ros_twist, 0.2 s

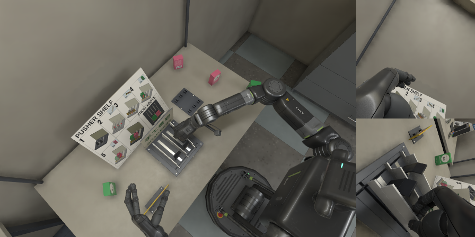R 589 56 76, 47 -10 -88, 0 99 -11, 0, tips 15 41 124, 23 55 125, 6 54 125, -10 43 56, -22 42 51. L 479 336 341, 57 -81 -15, -77 -47 -43, 96, tips 15 12 123, 21 -106 124, 4 -106 125, -13 -107 122, -28 -104 102. Base. Camera 405 287 995, 24 -28 -93, -76 -65 0

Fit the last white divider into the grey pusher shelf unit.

right_twist: {linear: {x: -0.001, y: -0.003, z: -0.011}, angular: {x: -0.17, y: -0.08, z: 0.17}}
right_gripper: {position: 0.000}
right_thumb: {thumb_x: 0.000, thumb_y: 0.000, thumb_z: 0.000}
right_index: {index_x: 0.000, index_y: 0.000, index_z: 0.000}
right_middle: {middle_x: 0.000, middle_y: 0.000, middle_z: 0.000}
right_ring: {ring_x: 0.000, ring_y: 0.000, ring_z: 0.000}
right_little: {little_x: 0.000, little_y: 0.000, little_z: 0.000}
left_twist: {linear: {x: 0.000, y: 0.000, z: 0.000}, angular: {x: 0.00, y: 0.00, z: 0.00}}
left_gripper: {position: 0.096}
left_thumb: {thumb_x: 0.000, thumb_y: 0.000, thumb_z: 0.000}
left_index: {index_x: 0.000, index_y: 0.000, index_z: 0.000}
left_middle: {middle_x: 0.000, middle_y: 0.000, middle_z: 0.000}
left_ring: {ring_x: 0.000, ring_y: 0.000, ring_z: 0.000}
left_little: {little_x: 0.000, little_y: 0.000, little_z: 0.000}
cmd_vel: {linear: {x: 0.000, y: 0.000}, angular: {z: 0.00}}
